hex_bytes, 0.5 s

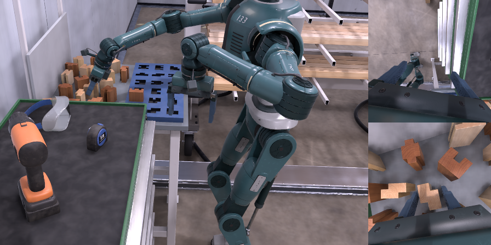R -360 784 1538, -43 90 2, 4 0 100, 57. L 46 592 1023, 0 100 0, -96 0 29, 110. Base. Camera 825, 2 52 85, 100 -4 0

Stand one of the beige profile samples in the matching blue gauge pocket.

7FA7FC805800800800841800800800800800800000800800800
